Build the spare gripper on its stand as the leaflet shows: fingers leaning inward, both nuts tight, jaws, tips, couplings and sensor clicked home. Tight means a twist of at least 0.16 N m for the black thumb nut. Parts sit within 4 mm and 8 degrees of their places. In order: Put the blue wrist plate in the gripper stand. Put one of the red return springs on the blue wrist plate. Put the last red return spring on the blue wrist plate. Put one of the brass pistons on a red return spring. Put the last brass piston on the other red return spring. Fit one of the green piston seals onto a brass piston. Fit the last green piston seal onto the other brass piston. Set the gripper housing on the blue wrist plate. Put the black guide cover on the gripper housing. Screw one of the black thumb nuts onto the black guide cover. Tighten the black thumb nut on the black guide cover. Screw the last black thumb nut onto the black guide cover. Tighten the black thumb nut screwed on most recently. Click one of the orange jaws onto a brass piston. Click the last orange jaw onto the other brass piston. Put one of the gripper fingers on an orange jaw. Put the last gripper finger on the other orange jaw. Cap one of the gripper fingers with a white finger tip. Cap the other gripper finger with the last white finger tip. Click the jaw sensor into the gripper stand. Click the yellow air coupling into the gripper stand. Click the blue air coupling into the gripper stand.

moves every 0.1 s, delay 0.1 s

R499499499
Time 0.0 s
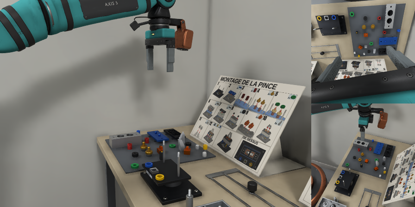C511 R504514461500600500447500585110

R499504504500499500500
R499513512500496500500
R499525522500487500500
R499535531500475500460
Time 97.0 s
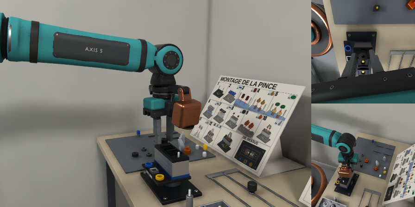C511 R507563423500600500576500565030

R499499500500432500500
R499499500500432500500
R499499499501432500500
R499499499501432500500
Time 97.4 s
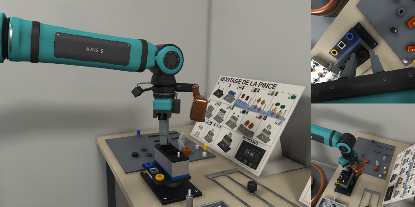C511 R507563423500600499505501600030

R499499499501433500500
R499499500500433500500
R499499500500432500500
R499499500500432500500
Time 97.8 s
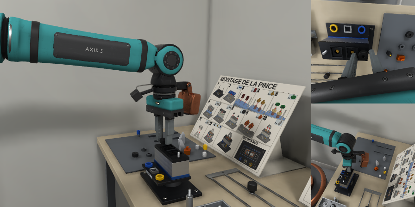C511 R507563423500600500431500572030

R499498500500432500500
R499498500500432500500
R499499500500432500500
R499499500500432500500
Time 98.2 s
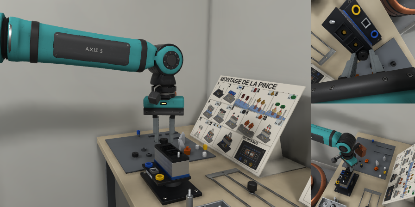C511 R507563423500600500400500499030

R499499499500432501500
R499499499500432501500
R499499499500432500500
R499499500500432500500
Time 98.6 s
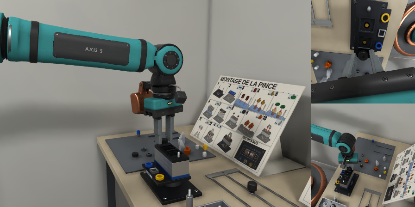C511 R507563423500600500432500426030

R499499500500432500500
R499499500500441500500
R499499500500462500500
R499499500500482500469
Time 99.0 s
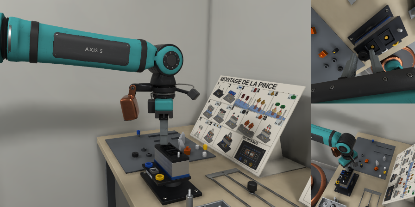C511 R507563423500600500505500400030

R499499500
hold
hold
R499499500500509500500
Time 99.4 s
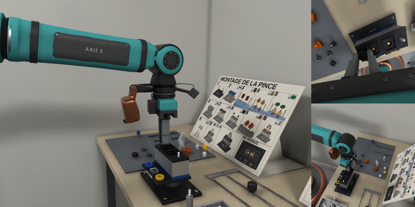C511 R507563423500600500521500402021

R499499500500529500500
R499499500500550500500
R499499500500562500500
R499499500500567500500
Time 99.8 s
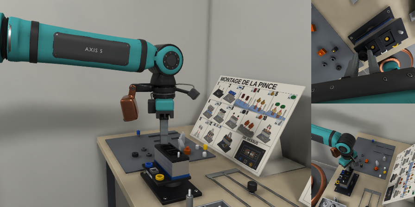C511 R507563423500600500493500400021

R499499500500568500500
R499499500500568500500
R499499500500568500500
R499499500500568500500
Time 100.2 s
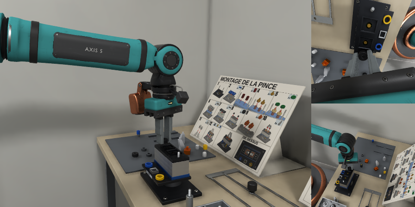C511 R507563423500600500430500429021

R499499500500568500500
R499499500500568500500
R499499500500568500500
R499499500500568500500
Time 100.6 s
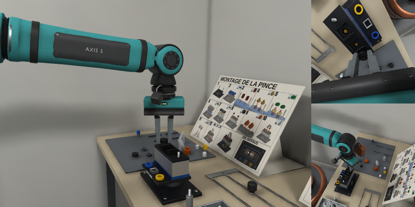C511 R507563423500600500400500502021

R499499500500568500500
R499499500500568499500
R500499499500568499500
R500499499500568499500
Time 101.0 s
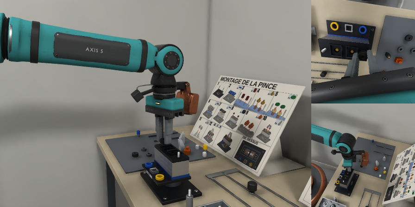C511 R507563423500600500441500581021

R499499499500568500500
R499499499500568500500
R499499499500568500500
R499499499500568500500
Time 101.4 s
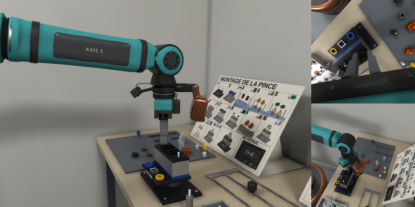C511 R507563423500600500518500598021

R499499499500568500500
R499499499499568500500
R499499499499568500500
R499499499499568500500
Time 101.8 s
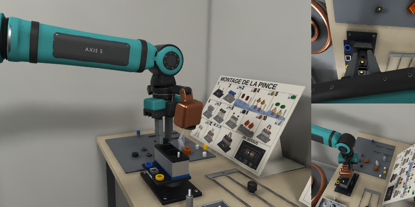C511 R507563423500600500584500554021

R499499499500568500500
R499499499500568500500
R499499500500568500500
R499499500500567500500
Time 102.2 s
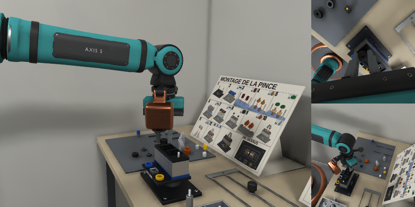C511 R507563423500600500597500476021

R499499500500552500500
R499499499500530500500
hold
hold
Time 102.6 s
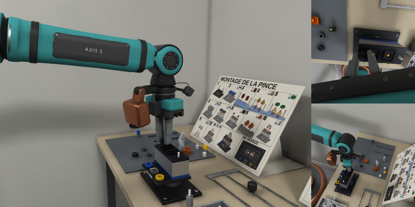C511 R507563423500600500563500422021

hold
hold
R499499500500500500514
R499499500500500500509
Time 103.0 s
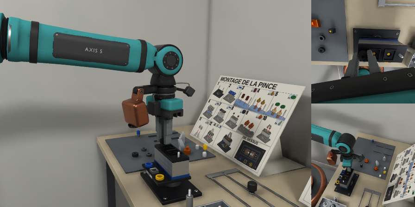C511 R507563423500600500561500421023

hold
hold
R499498499500493500500
R499498499500472500500
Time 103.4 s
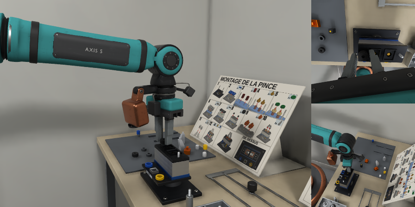C511 R507563423500600500561500421030

R499499499500452500500
R499499500500438500500
R499499500500434500500
R499499500500432500500
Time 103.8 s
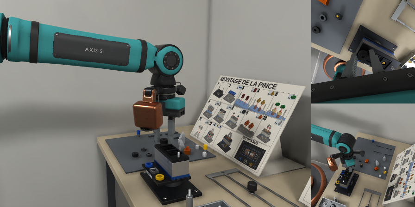C511 R507563423500600500594500465030

R499499499500432500500
R499499499500432500500
R499499500500432499500
R499499500500432499500
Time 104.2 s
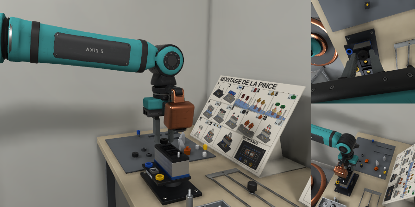C511 R507563423499600500590501544030

R499499500500432499500
R499498500500432500500
R500498500500432500500
R500499500500432500500
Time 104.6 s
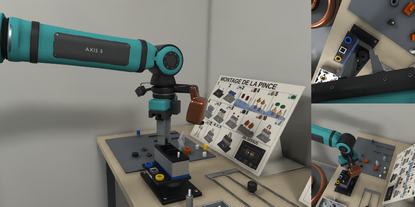C511 R507563423500600500529500596030

R499499499500432500500
R499499499500432500500
R499499500501432500500
R499499500501432500500
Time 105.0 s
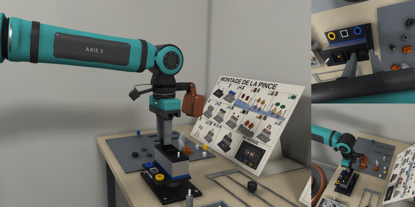C511 R507563423500600499450501587030

R499499500500432500500
R499499500500432500500
R499499500500432500500
R499499500500432500500
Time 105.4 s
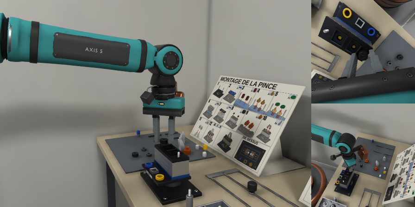C511 R507563423500600500403500523030

R499499499500432500500
R499499499500432500500
R499499499500432501500
R499498500500432501500
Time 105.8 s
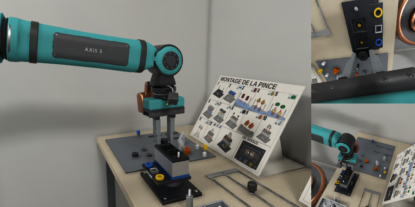C511 R507563423500600500417500445030

R499499500500432500500
R499499500500433500500
R499499499500433500500
R499499500500446500500
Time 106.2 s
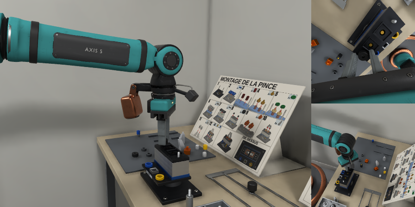C511 R507563423500600500473500404030

R499499500500468500470
hold
hold
hold
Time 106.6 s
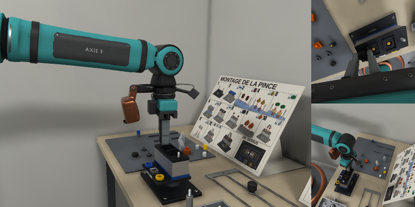C511 R507563423500600501520501402021

hold
R499498500499514500500
R499499500499536500500
R499499500500555500500
R499499500500564500500
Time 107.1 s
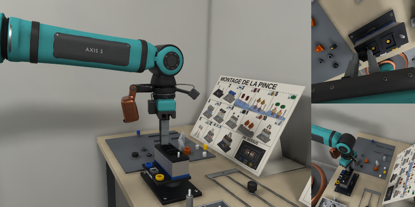C511 R507563423500600500505500400021

R499499500500567500500
R499499500500568500500
R499499500500568500500
R499499500500568500500
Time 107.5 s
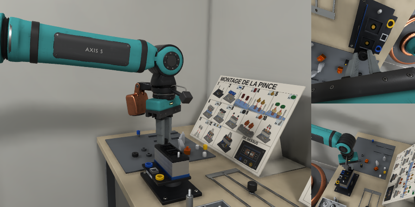C511 R507563423500600500433500426021

R499499500500568500500
R499499500500568500500
R499499500500568500500
R499499500500568500500
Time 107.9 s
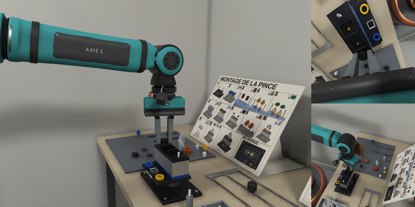C511 R507563423500600500400500498021

R499499500500568500500
R499499500500568500500
R500499500500568500500
R500499500500568500500
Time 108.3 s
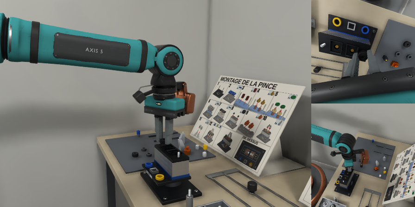C511 R507563423500600500430500571021

R500499499500568500500
R499499499500568500500
R499499499500568500500
R499499499499568500500
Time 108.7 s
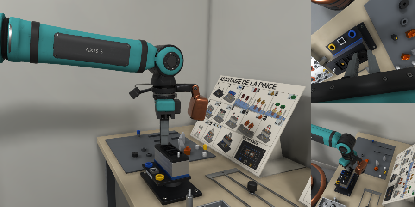C511 R507563423500600500504500600021

R499499499499568500500
R499499499499568500500
R499499499499568500500
R499499499499568500500
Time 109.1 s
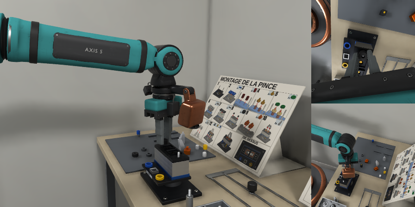C511 R507563423500600500576500566021

R499499499500568500500
R499499499500568500500
R499499499500568500500
R499499500500568501500
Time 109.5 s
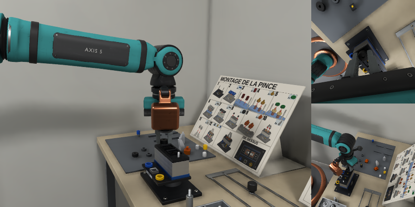C511 R507563423500600500599500490021

R499499500500564501500
R499499500500545501500
R499498500500524500500
hold
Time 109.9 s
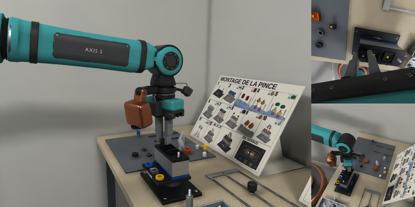C511 R507563423500600500567500426021

hold
hold
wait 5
R499498500500500500515
R499498500500500500509
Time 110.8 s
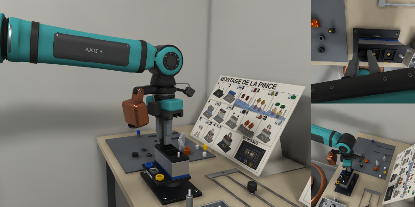C511 R507563423500600500561500421021

hold
hold
R499499499500488500500
R499499499500466500500
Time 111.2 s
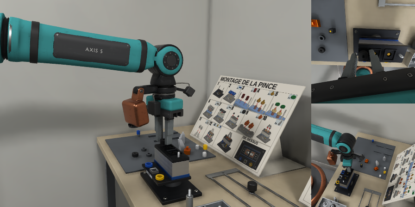C511 R507563423500600500561500421030

R499499499500446500500
R499499500500436500500
R499499500500433500500
R499498500500432500500
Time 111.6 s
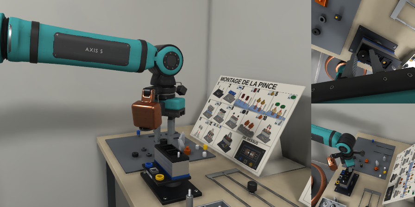C511 R507563423500600500592500462030

R499498499500432500500
R499499499500432500500
R499499500500432500500
R499499500500432500500
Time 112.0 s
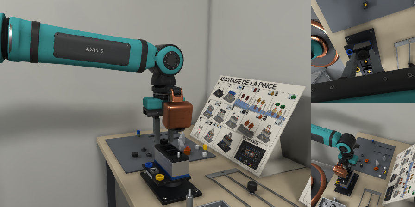C511 R507563423500600500591500541030

R499499500500432499500
R499499500501432499500
R499499500501432500500
R500499500500432500500
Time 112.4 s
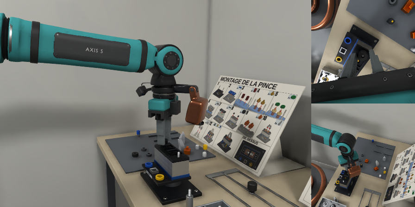C511 R507563423500600500533500594030

R500499500500432500500
R499498499500432500500
R498498499500432500500
R499499499501432500500
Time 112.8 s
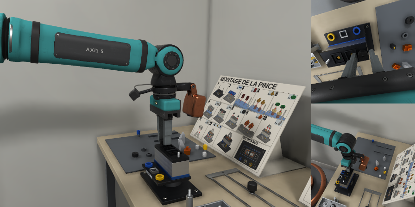C511 R507563423500600500463500593030

R499499500501432500500
R499499500500432500500
R499499500500432500500
R499499500500432500500
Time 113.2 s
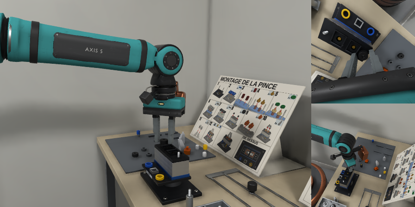C511 R507563423500600500404500527030

R499499500500433500500
R499499500500433500500
R499499499500432500500
R499499499500432500500
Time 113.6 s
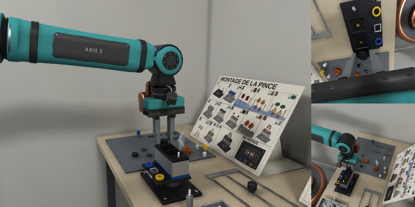C511 R507563423500600500414500449030

R499499499500432500500
R499499500499432500500
R499499500499434500500
R499499500499452500500
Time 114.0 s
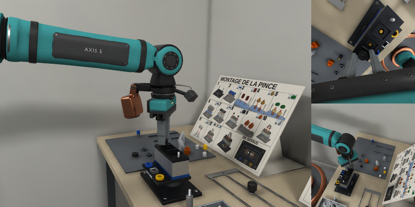C511 R507563423500600500478500402030

R499499500500474500470
hold
hold
hold
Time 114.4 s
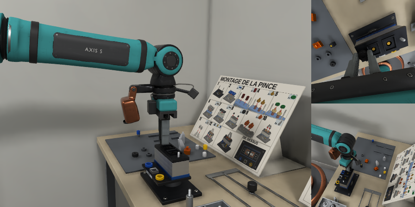C511 R507563423500600500521500402021

R499498500500503500500
R499499500500521500500
R499499500500543500500
R499499500500559500500
